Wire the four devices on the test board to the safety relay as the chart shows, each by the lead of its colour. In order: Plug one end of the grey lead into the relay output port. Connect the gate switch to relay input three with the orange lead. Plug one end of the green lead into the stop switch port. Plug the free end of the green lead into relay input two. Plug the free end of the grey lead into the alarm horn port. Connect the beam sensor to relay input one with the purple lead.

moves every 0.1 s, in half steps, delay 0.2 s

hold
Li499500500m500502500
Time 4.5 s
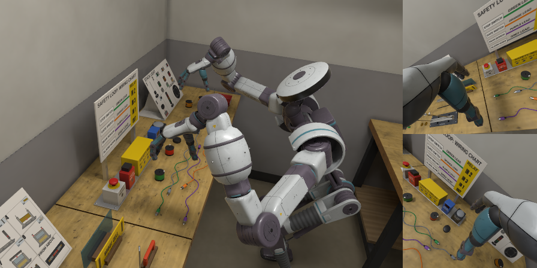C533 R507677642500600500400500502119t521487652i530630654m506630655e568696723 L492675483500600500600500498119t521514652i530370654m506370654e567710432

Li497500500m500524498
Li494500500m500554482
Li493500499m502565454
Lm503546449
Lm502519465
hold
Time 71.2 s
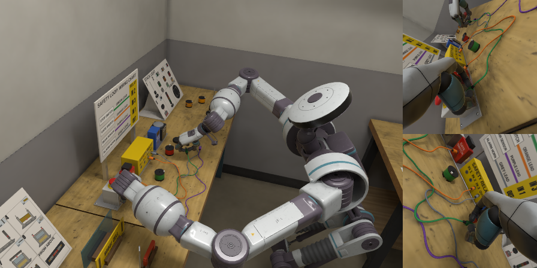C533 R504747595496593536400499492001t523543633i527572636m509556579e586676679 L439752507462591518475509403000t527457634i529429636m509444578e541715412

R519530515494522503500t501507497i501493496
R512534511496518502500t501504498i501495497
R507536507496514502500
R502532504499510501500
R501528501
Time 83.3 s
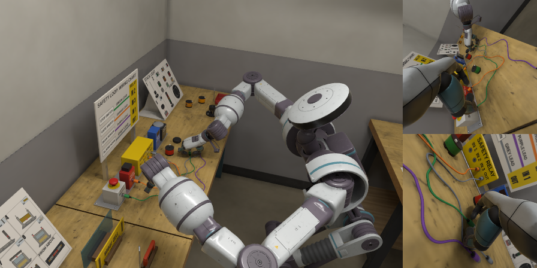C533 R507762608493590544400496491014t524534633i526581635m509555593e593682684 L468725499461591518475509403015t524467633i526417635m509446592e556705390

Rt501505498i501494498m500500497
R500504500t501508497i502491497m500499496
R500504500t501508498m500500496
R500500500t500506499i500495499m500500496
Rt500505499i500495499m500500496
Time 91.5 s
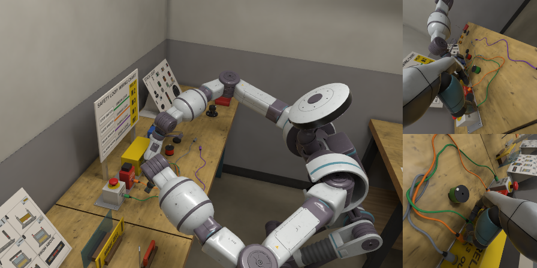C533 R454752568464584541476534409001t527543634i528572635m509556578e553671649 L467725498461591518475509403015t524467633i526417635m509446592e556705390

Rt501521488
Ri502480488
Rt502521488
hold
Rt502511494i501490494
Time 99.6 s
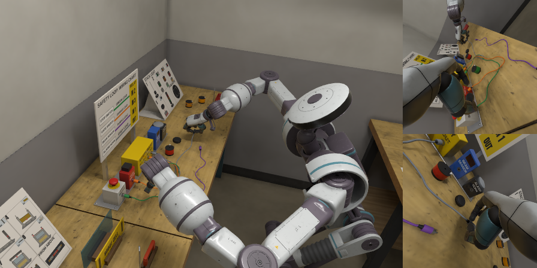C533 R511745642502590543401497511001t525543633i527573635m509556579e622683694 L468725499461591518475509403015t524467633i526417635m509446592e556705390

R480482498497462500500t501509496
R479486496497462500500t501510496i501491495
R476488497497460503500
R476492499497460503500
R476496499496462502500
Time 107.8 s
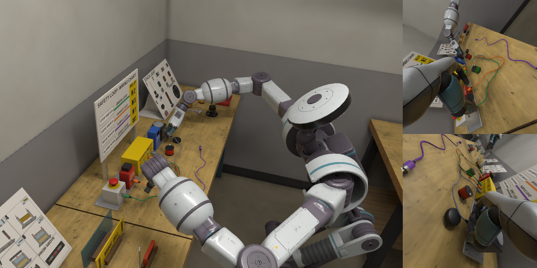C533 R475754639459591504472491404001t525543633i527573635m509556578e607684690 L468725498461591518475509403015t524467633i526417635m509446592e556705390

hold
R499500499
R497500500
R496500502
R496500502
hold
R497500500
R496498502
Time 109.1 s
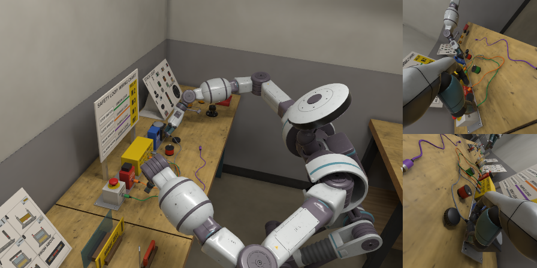C533 R474754639459591504472491404001t526543633i527573635m509556578e606684690 L468725498461591518475509403015t524467633i526417635m509446592e556705390

R496498502t499509496i501491496
R496498502t500510495i502491495
hold
hold
hold
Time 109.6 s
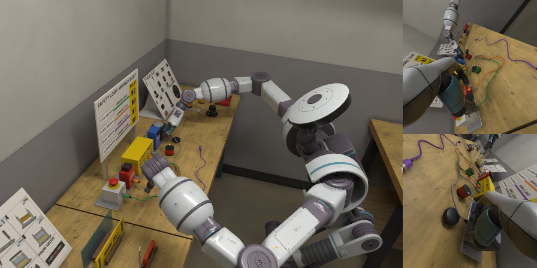C533 R473753640459591504472491404000t526543633i527573635m509556578e606683690 L468725498461591518475509403015t524467633i526417635m509446592e556705390

R497498500t499512494i501489494
R497496500t501518490i503483490m500500501
Rt501520489i503481489
R496498499t501521488i504480488
R496500499t501513494i502489495m500500499
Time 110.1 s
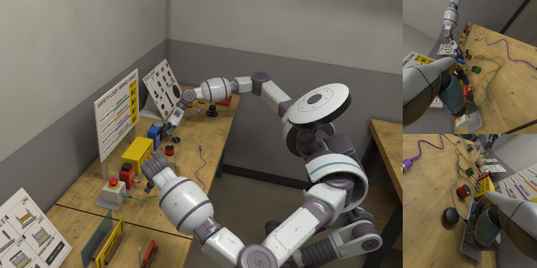C533 R473752640459591504472491404000t526550630i528565631m509556579e606683690 L468725498461591518475509403015t524467633i526417635m509446592e556705390

R496498502t501515493i502487494
R501500499t498498503i498502504m500499514
Rt499501502i499500503
Rt500504499i500497500m500500509
Rt502513493i503488493m500500498
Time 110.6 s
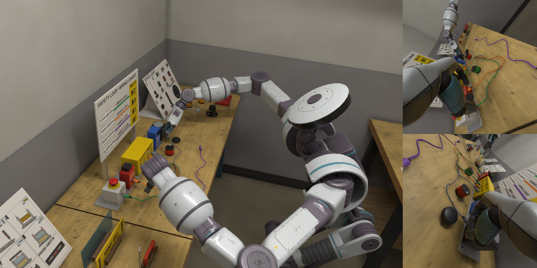C533 R473752639459591504472491404000t524550632i528566634m509554587e606683689 L468725498461591518475509403015t524467633i526417635m509446592e556705390

Rt503520488i504481488
R501498501501502501500t503519489i504483489
R504490498503506506500t502508495i502494495m500500501
R505484494506510508500t501493500i499510500m500500503
R507486493509512511500t500483501i497518501m500500504
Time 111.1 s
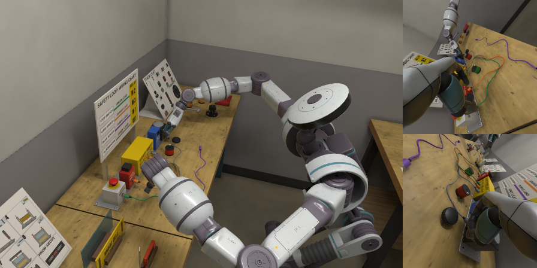C533 R473752640458591505471492405000t524551633i528565634m509554588e607683690 L467725498462591518475509403015t524467633i526417635m509446592e556705390

R508492491509514514500t500482502i498517502
R508496491509516514500i498510501
R507498490510518515500
R507500490510518518500
R508504488510516518500
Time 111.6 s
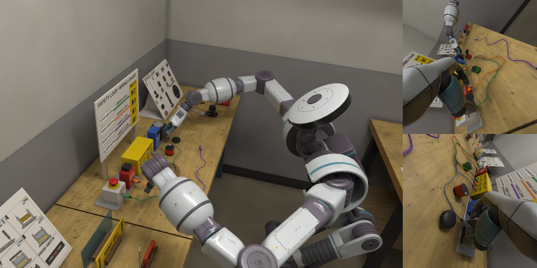C533 R474749638450584518459495409015t525533634i526583635m509554592e613681692 L468725499462591518475509403015t524467633i526417635m509446592e556705390

R508506488510516515500e511496502
R508506488510516515500e507496501
R507504490510516515500
R507506490510514515500
R507510493507512513500
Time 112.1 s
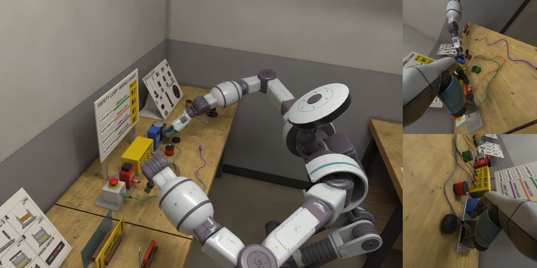C533 R476750636442574534446496416016t525532634i525584635m509554592e617681692 L468725498462591518475509403015t524467633i526417635m509446592e556705390

R505508494506510511500
R501504496504506507500
hold
hold
hold
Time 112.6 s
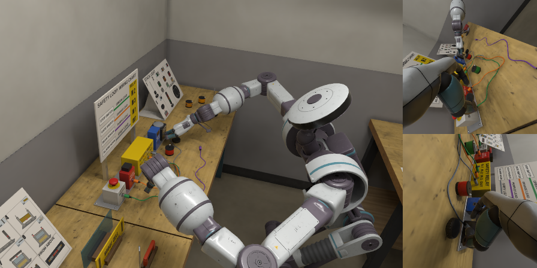C533 R477751635439566543439495421016t525532634i525584635m509554592e617684693 L468725499461591518475509403015t524467633i526417635m509446592e556705390

R496504504501502501500t500502499i500499500
R489510506t500504498i501497499m500500498
R485516508501502501500t500501500i500499500m500500501
R485516508t500503499i500498499m500500499
R487514507t500499501i500499501m500500501
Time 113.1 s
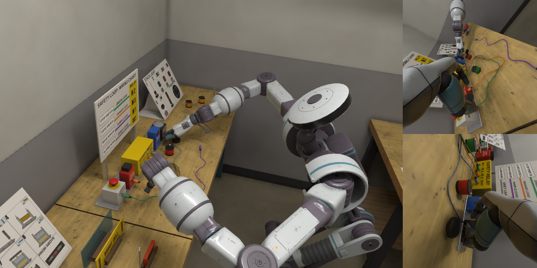C533 R475752635439565544438495421013t525535633i526582635m509554592e615685692 L468725499461591518475509403015t524467633i526417635m509446592e556705390

R490510507t499500500i500499500
R493510507t500503499i501496499m500500498
R493508507t499500500i500499500m500500501
R494506503t500502500i500498500m500500499
R496502502t500499501i500502501m500500502
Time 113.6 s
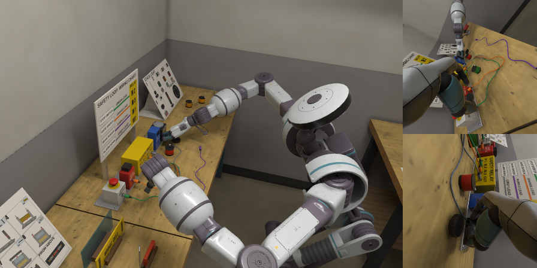C533 R472756637439565545438495422009t524537632i526579634m509554591e613685692 L468725499461591518475509403015t524467633i526417635m509446592e556705390

hold
hold
Rt500501500i500498500
R500500500500502500500t500505500i500495500
Ri500495500
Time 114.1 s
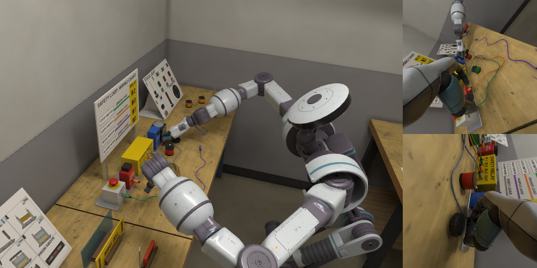C533 R472756638439565545438495422010t524536633i526580635m509554593e612685692 L468725498461591518475509403015t524467633i526417635m509446592e556705390

Ri500495500
Rt500502500i501495500
Rt500502500i501495500
Rt500500499i500499499m500500499
Rt500503497i500496497m500500497
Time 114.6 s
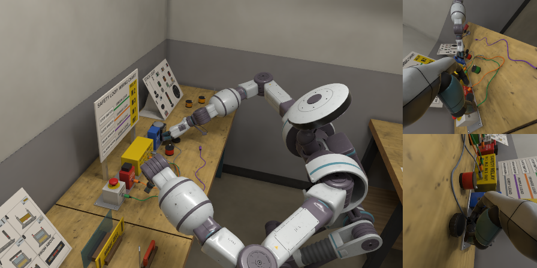C533 R472756638439565545437495422002t524541634i527573636m509554593e612685692 L468725498461591518475509403015t524467633i526417635m509446592e556705390

Rt501507496i501493496m500499496
Rt501508496m500500496
Rt501509497i501492497m500500496
Rm500500496
Rt501509497m500500496
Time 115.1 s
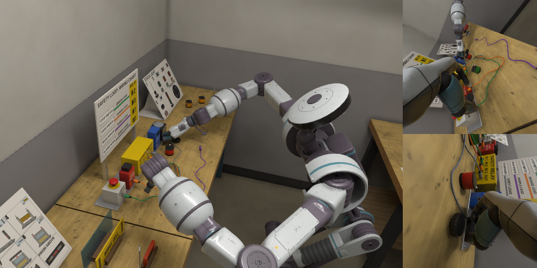C533 R472756638439565545437495422001t524542632i527571634m509554588e612685692 L468725498461591518475509403015t524467633i526417635m509446592e556705390

Rm500500496
hold
Ri502492496m500500496
R503500500497494497500
R507498501494488492500
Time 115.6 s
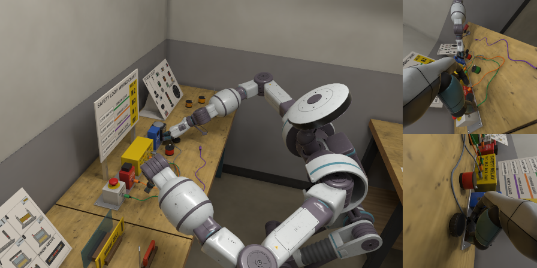C533 R472756638439565545437495422000t524542632i527572635m509554582e612685692 L468725499461591518475509403015t524467633i526417635m509446592e556705390

R507496504493484487500i501491496m500502498
R506496503491482486500
R506496503491482486500e494454492
R504496504493486487500e496462493
R504496504493488487500
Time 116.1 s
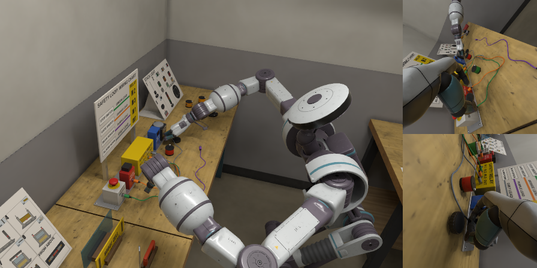C533 R474756638440574532449496414001t524542632i527571635m509556579e613677691 L468725498461591518475509403015t524467633i526417635m509446592e556705390

R502496504493486487500
R500494503493484487500
R502496504491480483500
R503496506490478482500
R503496506487476482500
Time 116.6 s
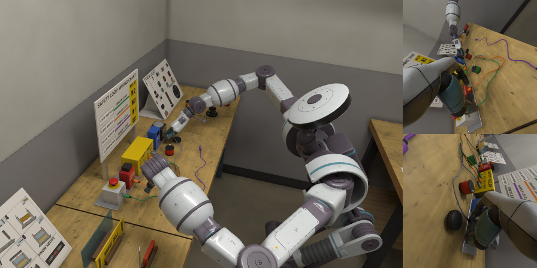C533 R474755638446582519461496408001t524542632i527571635m509556579e612676690 L468725498461591518475509403015t524467633i526417635m509446592e556705390

R502496504488478483500e480526498
R502496504490482485500
R502496504494486489500
hold
hold
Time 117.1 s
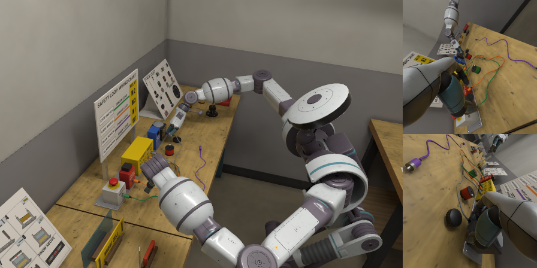C533 R475754639456590502478491403001t524542632i527572635m509556579e608681690 L467725499461591518475508403015t524467633i526417635m509446592e556705390

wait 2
R500502503
hold
R497500503
R494498503
R493498502
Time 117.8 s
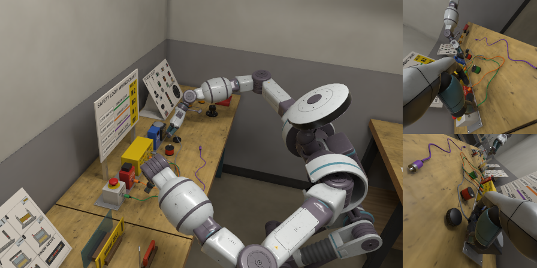C533 R476754639456590502478491403001t524542632i527572635m509556579e607681690 L468725499461591518475509403015t524467633i526417635m509446592e556705390

R493498502
R492498500502504507500
R492498500502506510500
hold
hold
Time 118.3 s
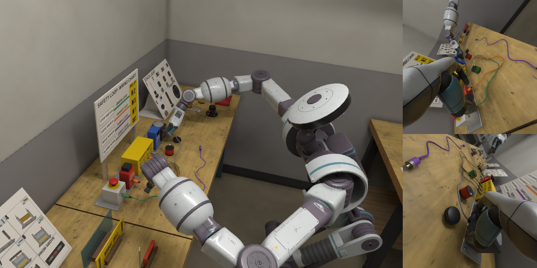C533 R474754639454589503477491403001t524542632i527571635m509556579e607681690 L467725498462591518475509403015t524467633i526417635m509446592e556705390

hold
Rt502510496i502489494
R497500503t503517492i504483489m500500501
Rt503519491i504481488
R496500502t503520491
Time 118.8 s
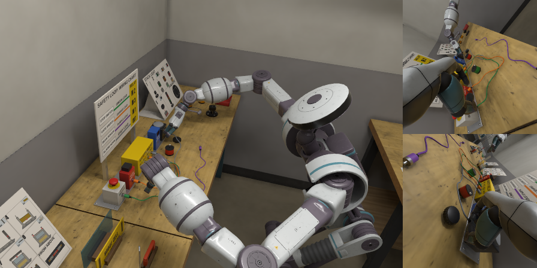C533 R473754640453588503476491403001t525542632i527571635m509556579e607681690 L468725498461591518475509403015t524467633i526417635m509446592e556705390

R496500502i504481489m500500499
R494500503
R492500503
R492500503
R489500503
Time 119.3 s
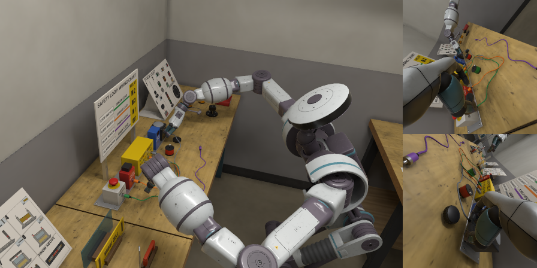C533 R473754640453588503476491403000t525543632i527571635m509556579e607681690 L468725498461591518475509403015t524467633i526417635m509446592e556705390

R489500503
R486500503
R485500505
R486500506
R487500505
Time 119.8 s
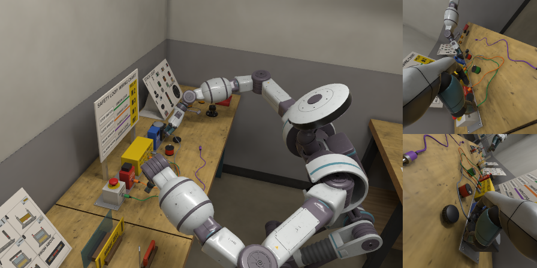C533 R472754640453588503476491403000t526543632i527571635m509556578e606681689 L468725498461591518475509403015t524467633i526417635m509446592e556705390

hold
hold
hold
R497500503
R504500501
R506500500500500500500
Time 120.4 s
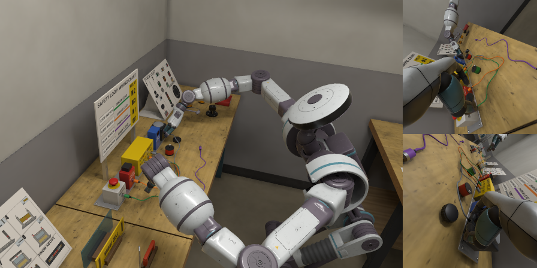C533 R471754640452588503476491403000t526543632i527571635m509556578e606681689 L468725498461590518475509403015t524467633i526417635m509446592e556705390

hold
hold
R500498500t502515493i503485492 L508502497500496500500
R497498500t501505498i501494498 L517504494500490500500
Rt500499500i500499500 L527506489500482500500
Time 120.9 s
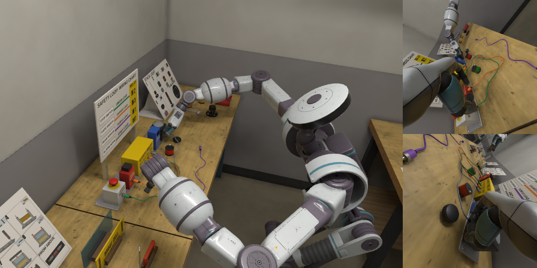C533 R472754640452588504476491403000t524543633i527571635m509556578e606681689 L468725498461591518476509403015t524467633i526417635m509446592e556705389

R499496501i500501500 L532506486500476500500
R504488501t500500499 L533508485497470500500
R514474500500502500500t500501499i500499499 L534508488497466500500
R532456495500506500500t500499500i500500499 L534508490500466500500e532482472
R545446490501512499500i500502499m500499502 L534508490500466500500
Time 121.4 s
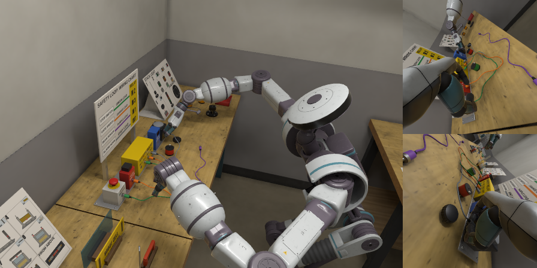C533 R472752640452588504476491403003t524541633i527573636m509556578e608680690 L475727495459591507498507400015t524467633i526417635m509446592e565703381

R550450484501522499500t500495501i499506500m500499507 L534508490499466501500
R550462481500532497500t500492501i499509500m500498509 L529508492497466500500
R547472479500536497500t500493501i499508501m500499509e554510512 L525508494499466499500
R543478480500536497500t500496500m500500507 L524506492500466500500
R542486482500536497500i500502500 L525506491499466501500e507492493
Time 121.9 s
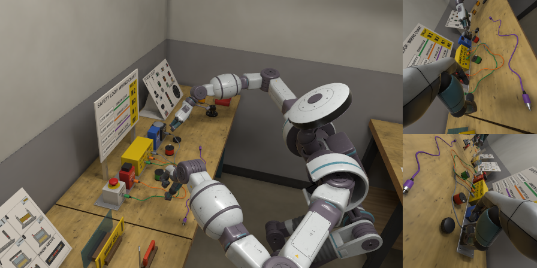C533 R485740637455588513457492410011t524535633i526580635m509554586e623679694 L484730492459591493530506405015t524467633i526417635m509446592e570701376

R539486479499536499500m500501503 L525506491497466500500
R539494479500536497500 L524508492499466499500
R538496480500536497500 L522508494499466499500
R538500480500538497500 L522510491497466500500
R536500479500538497500 L525510491497464500500
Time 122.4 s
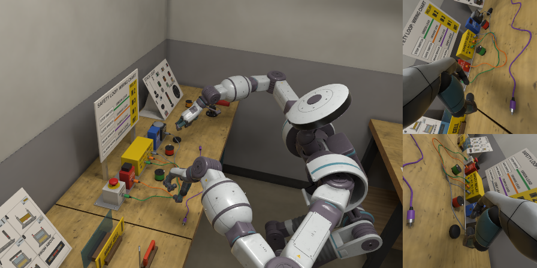C533 R496737632464589527430493429015t524533633i526583635m509555593e630683695 L491732489464591480559505419015t524467633i526417635m509446592e571700376

R538498478501536499500 L525512491497464500500
R538498478501536499500 L522512491497466500500e481498518
R540500478500536497500 L522514491497466500500e478498520
R540502478500536497500 L522518491497466500500e475502523
R539508479501536496500 L522526494496466499500e471508525
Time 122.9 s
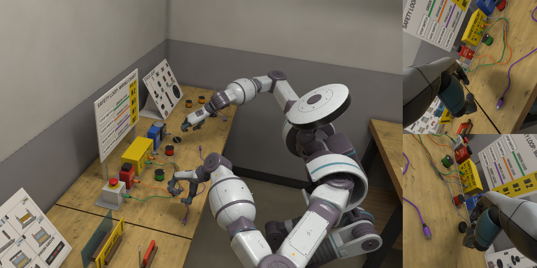C533 R507736627476590538410494458016t524533633i526583635m509555593e628679695 L497734486472591468582505443015t524467633i526417635m509446592e566700379

R536512482501534496500 L518526495496468499500
R535520483501530499500 L515530495496472499500
R532528483501528499500 L514530497499476499500
R526536486500524497500 L511530497499480499500
R518540490501520496500 L508534497497484500500
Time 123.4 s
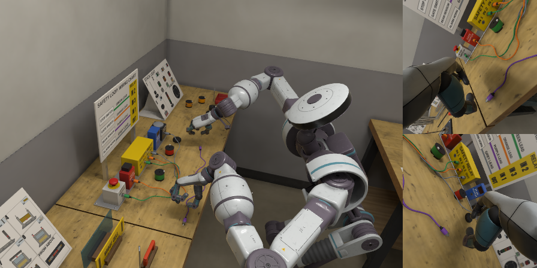C533 R518740623490590543401495488016t524533633i526583635m509555593e620673692 L503741484483590460595504469015t524467633i526417635m509446592e560704385

R511540494 L506534497497490500500
R507538496 L503534497
R503530497500500500500 L501524499e503504497
R500520500 L503516500
R500510500 L503508500
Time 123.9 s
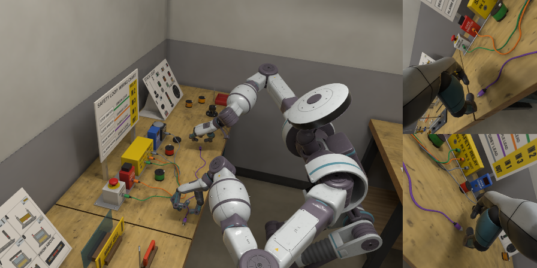C533 R522750621497590544400497499016t524533633i526583635m509555593e613671690 L505750483487590458598504479015t524467633i526417635m509446592e559708387

L500504500
R500500500
Re503508503
hold
hold
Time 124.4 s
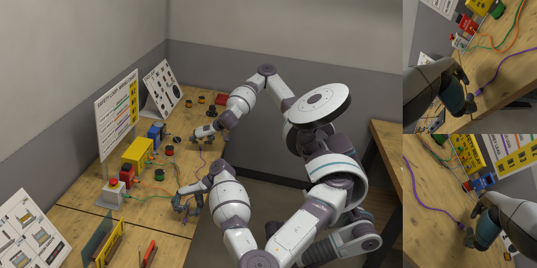C533 R522752621497590544400497499016t524533633i526583635m509555593e613672690 L505752483487590458598504478015t524467633i526417635m509446592e559708387

R499510501 L500510500
R499522501500498500500 L500524500501502499500
R499532501 L499534501
R500536503 L500538500
R501532501 L500532500
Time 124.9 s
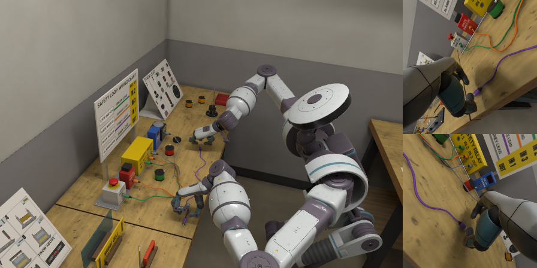C533 R522755621496590544400497498016t524533633i526583635m509555593e612673690 L505755483488590458597503478015t524467633i526417635m509446592e560711386

R500524500t500502500i500498500 L500524500t500498500i500502500
R500518500t500501500i500499500 L500518500i500501500
R500512500t500504499i500496499m500500498 L500514500t500496499i501504499m500500498e501500499
R500506500t500502500i500498500m499500500 Lt499499500i500502500m500500501
Rt500502499i500497499m500500499 Lt500498499i500503499m500499500
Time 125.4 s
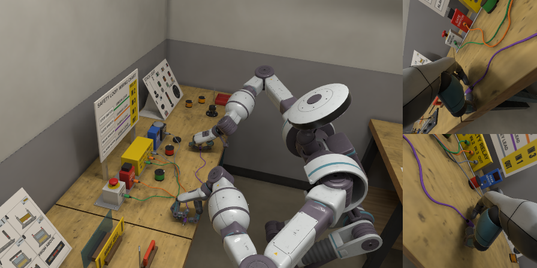C533 R522762621496590544400497498014t524534633i526582635m509555593e610674690 L505762483488590458597503477013t524465633i526418635m509446592e561713386

Rt500505498i501495498m500500496 Lt501495498i501506498m500500497
Rt500507497i501492497 Lt501492497i501508497
Rt500508498i501493498m500500496 L501504499t501493498i501507498m500500496
Rt501506499i501495499m500500496 Lt501495499i501505499m500500496
Rt500496502i499502502m500500505 Lt500496500m500500496
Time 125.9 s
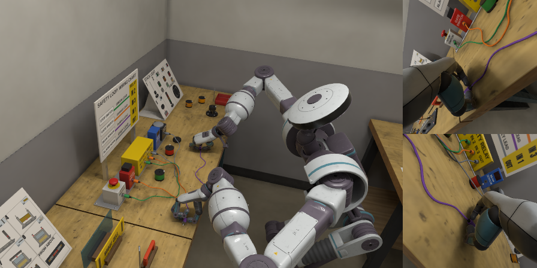C533 R522762621496590544400497498002t524541630i527574632m509555588e610674690 L505763483488590458597503477002t525458631i527426632m509446589e561713386

R499502499t500498501i500500501m500499503 Lt500496499m500500496
Rm500500498 Li500505499m500500496
Rt500503500i500496500m500500496 Lt500493498i501507499m500500496
R500500500t500505499i500495499m500500496 L499500499i501507498m500500496
R500498500t501505499i501495499m500500496 Li501508498m500499497
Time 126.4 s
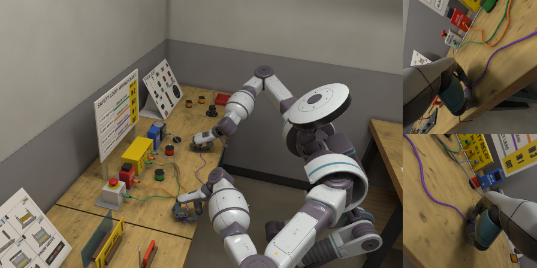C533 R522762621496590544400497498003t524540632i527574634m509554587e610674690 L505762483487590459597503477001t525457631i527426633m509446582e561713386

R500498500i501497499 L501500499t501492497
R500498500t500503499m500500496 Lt501491497m500499499
R500498500i500496499m500500496 L500500500i501509496
Rm500501497
Rt500504499 Lt501492497i501508497
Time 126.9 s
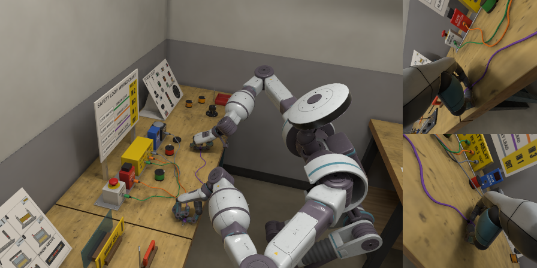C533 R522762621496590544400497498001t524542632i528572634m509554581e610674690 L505762483487590459597503477001t524457633i527427635m509444579e561713386

Lt501495498i501505498
R500492500 L499492499t501496498i501504498
R499482501 L499478499
R500466500500498500500 L499454501500504500500
R501450499499492501500 L497432506501510501500e501464493
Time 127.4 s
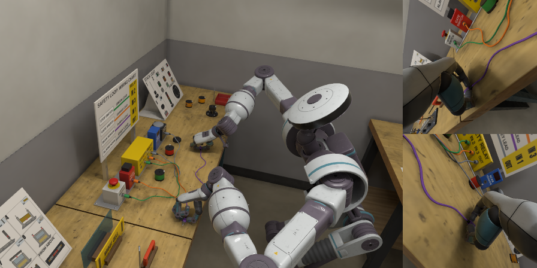C533 R522761621496590544400497498001t524542633i527572635m509555579e611674690 L505761483488590458597503477001t524457633i527427635m509444578e560712386

R497438497499484501500 L493418516504520501500e504456490
R487434499497476500500 L487412529504530501500e503458491
R480442498496472502500i501495498m500501499 L477426542506534500500t501495498i501505498e496468502
R474452495496470502500t501506498 L468448552507536501500t501494497i501506497e493480507
R470464494496468502500t501507497i501493497 L466470559507536501500t501493497
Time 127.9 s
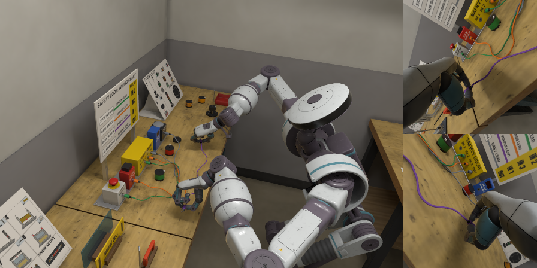C533 R520746621490590542401496484001t524542633i527572635m509555579e622675693 L502741488479591463592505461001t524457633i527427635m509444578e560702385

R467470494496468502500t501508497i501493496 L465484561507536501500i501507496
R466476495496468502500i501492496 L466496559507538501500t501491496i501508496
R462480497497468503500t502509496i502491495 L466500559507538501500i501509496
R460486496496468504500 L468502558507538501500t502490496e488508513
R459492494494468503500t501510496i502490495 L468502558509536503500e488506513
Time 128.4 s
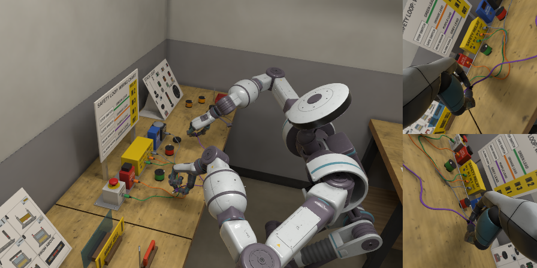C533 R511737619477591534410494456001t524542633i527572635m509556578e626677694 L493735504469592477573508432001t524457633i527427635m509444578e556703389

R459496494496468502500 L469500556510536501500
R460500493496468502500 L471500555508538500500
R459502491496468502500 L472504553507538501500
R457504496496470502500 L472504556507538501500
R456504497496470502500e473492494 L471504558508536500500
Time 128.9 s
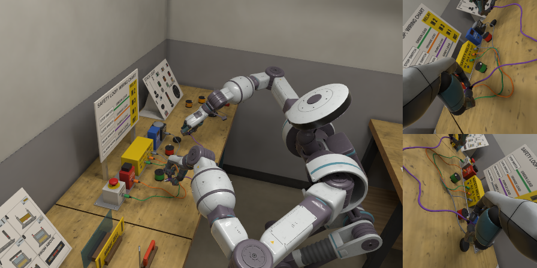C533 R500735616467592523428491432001t524542633i527572635m509556578e623674693 L484735520463593494546512412000t524457633i527427635m509444578e552704394

R455506496494468503500e467492491 L469504559508536500500
R453510494494468503500e461488488 L465506561507538501500
R452514496496470502500e454496487 L461506562509538503500
R452520499496470502500 L458510562507536501500
R453526500496472502500 L457518564507534501500
